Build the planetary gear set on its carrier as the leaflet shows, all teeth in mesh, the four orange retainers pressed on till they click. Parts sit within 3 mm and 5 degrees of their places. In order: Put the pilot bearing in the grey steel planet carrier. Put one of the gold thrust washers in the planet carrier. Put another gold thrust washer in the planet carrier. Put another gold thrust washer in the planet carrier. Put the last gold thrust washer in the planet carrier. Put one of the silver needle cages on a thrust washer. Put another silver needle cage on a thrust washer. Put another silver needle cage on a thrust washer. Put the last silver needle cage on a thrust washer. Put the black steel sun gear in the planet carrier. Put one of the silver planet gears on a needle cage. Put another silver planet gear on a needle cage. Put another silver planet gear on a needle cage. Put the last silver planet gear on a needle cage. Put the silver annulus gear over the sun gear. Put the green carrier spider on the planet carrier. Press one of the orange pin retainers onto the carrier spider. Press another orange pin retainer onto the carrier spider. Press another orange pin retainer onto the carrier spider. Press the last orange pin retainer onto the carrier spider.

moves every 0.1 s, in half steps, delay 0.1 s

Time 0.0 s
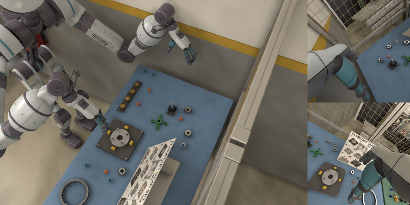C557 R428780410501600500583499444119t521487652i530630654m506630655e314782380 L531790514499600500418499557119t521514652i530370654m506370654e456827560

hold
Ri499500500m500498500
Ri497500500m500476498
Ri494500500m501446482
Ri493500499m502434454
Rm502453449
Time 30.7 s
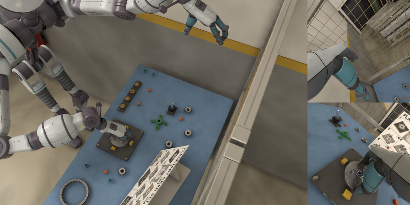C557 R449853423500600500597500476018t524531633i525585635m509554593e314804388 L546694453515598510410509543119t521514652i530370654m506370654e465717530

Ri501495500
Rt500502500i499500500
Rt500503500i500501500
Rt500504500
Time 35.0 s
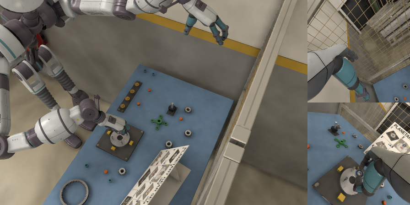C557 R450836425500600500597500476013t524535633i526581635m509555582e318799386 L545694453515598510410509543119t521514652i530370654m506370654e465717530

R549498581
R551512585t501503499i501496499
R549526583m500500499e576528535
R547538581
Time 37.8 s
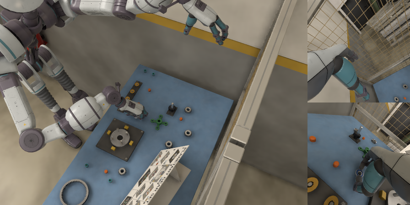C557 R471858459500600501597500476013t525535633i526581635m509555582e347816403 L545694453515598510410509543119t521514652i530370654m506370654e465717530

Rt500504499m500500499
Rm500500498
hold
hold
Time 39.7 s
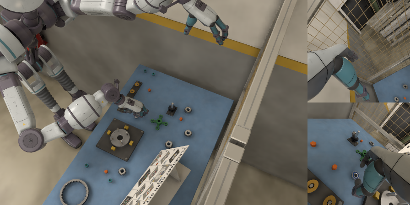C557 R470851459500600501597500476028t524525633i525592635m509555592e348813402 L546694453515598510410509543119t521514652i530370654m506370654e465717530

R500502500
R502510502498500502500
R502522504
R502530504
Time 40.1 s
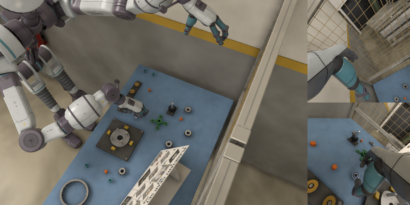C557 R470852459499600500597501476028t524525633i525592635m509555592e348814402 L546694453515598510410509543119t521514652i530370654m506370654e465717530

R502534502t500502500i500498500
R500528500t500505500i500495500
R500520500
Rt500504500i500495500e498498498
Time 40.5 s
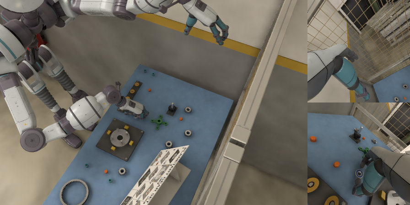C557 R470858460499600500597501476023t524528633i525588635m509555592e348816403 L546694453515598510410509543119t521514652i530370654m506370654e465717530

Ri501495500
Rt500502500i501495500
Rt500502500i501495500
Rt500503500i500495500
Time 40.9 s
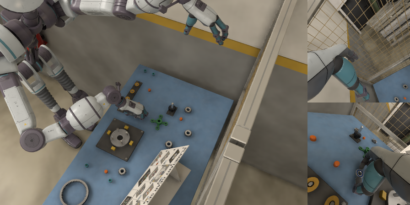C557 R471858460499600500597501476016t524532633i526582635m509555592e348816403 L546694453515598510410509543119t521514652i530370654m506370654e465717530

Rt500503500i500499500
Rt500501499i500499499
Rt500504498i501495498m500500497
R500496500t501508497i502491496m500499496
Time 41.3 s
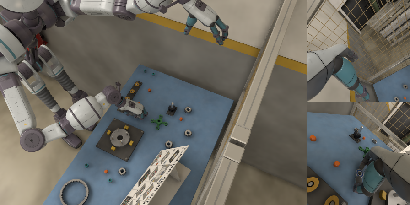C557 R471858459499600500597501476014t524533633i526581635m509555592e348816403 L546694453515598510410509543119t521514652i530370654m506370654e465717530

R500488500t500506498i501493497
R500474500t500507498i501492498m500500496
R498462498m500500496
R490450484t501509497i502491497m500500496
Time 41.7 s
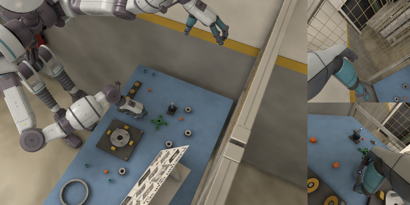C557 R471855459500600500597500476013t524534633i526579635m509554587e348815403 L546694453515598510410509543119t521514652i530370654m506370654e465717530

R480442466t501510496i502490496m500500496e480466470
R467436440e460456458
R455438419500500500500t501511495i501489495m500500497e441454451
R445452407m500501497e423460451
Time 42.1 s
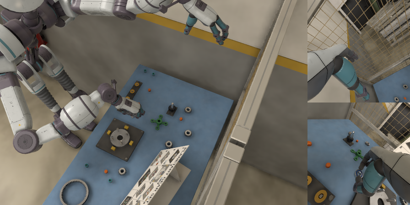C557 R466843451500600499597500476012t524534634i526579636m509554582e344809398 L546694453515598510410509543119t521514652i530370654m506370654e465716530

R445464403e417462453
R447482407e416468461
R453494415m500501499e420474469
R459506430e432480479
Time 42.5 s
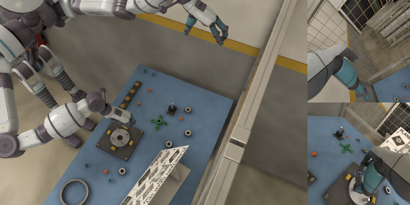C557 R454837433500600500597500476013t524534634i526579636m509555580e328802389 L546694453515598510410509543119t521514652i530370654m506370654e465717530

R469510446
R480516468
R490518482
R498514494
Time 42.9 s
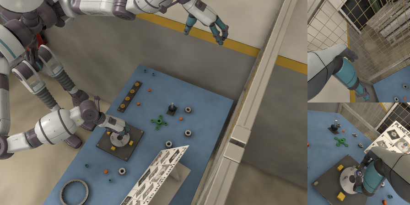C557 R449839423500600500597500476013t524534634i526579636m509556579e317799386 L545694453515598510410509543119t521514652i530370654m506370654e465717530

hold
hold
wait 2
R502502502
R502504502
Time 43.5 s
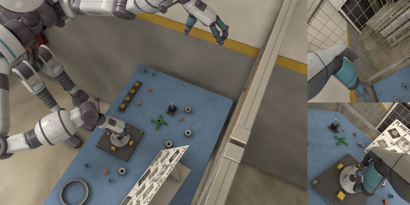C557 R449840423499600500597501476013t524534634i526579636m509556579e316799386 L546694453515598510410509543119t521514652i530370654m506370654e465717530

R502508502
R502508500
R500510500500500502500
R500512500
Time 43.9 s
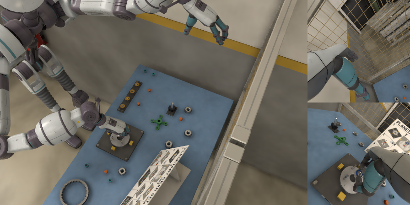C557 R449842423499600500597501476013t524534634i526579636m509556579e316800386 L546694453515598510410509543119t521514652i530370654m506370654e465717530

R500512500
R500512500
R500512500
R500512500
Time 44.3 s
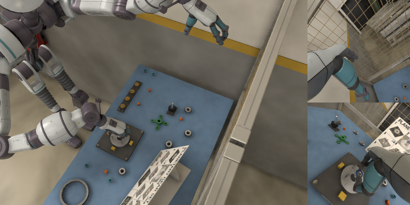C557 R449844423499600500597501476013t524534634i526579636m509556579e317801387 L546694453515598510410509543119t521514652i530370654m506370654e465717530

R500512500
R500510500
R500512500
R500510500
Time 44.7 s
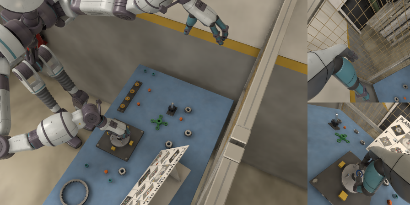C557 R449847423498600500597502476013t524534634i526579636m509556579e316802387 L546694453515598510410509543119t521514652i530370654m506370654e465717530

R500512500
R500510500
R500512500
R498512500
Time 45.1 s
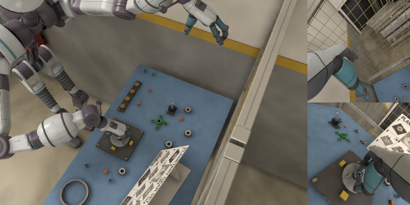C557 R449849423499600500597501476013t524534634i526579636m509556579e316803387 L546694453515598510410509543119t521514652i530370654m506370654e465717530

R498512500
R500512500
R500512500
R500512500
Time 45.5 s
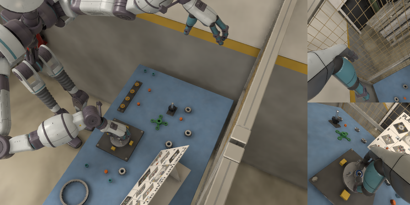C557 R449851423499600500597501476013t524534634i526579636m509556579e316804388 L546694453515598510410509543119t521514652i530370654m506370654e465717530

R498510500
R500510502
hold
R498502502
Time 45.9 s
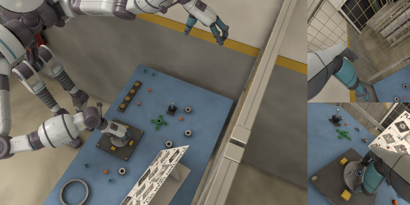C557 R449853423498600500597501476013t524535633i526580636m509556579e315805388 L546694453515598510410509543119t521514652i530370654m506370654e465717530

hold
hold
Rt501508497i502491496
Rt500503499i500497499
R500500502t500499500i500501500
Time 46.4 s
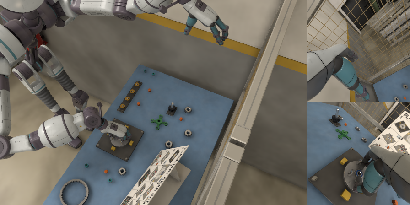C557 R449853423499600500597501476013t524535633i526580636m509556579e315805388 L546694453515598510410509543119t521514652i530370654m506370654e465717530

hold
R500500500t500498500i500501500
R500494498t500498500i500502500
R500490498500500498500t500501500i500499500m500498511
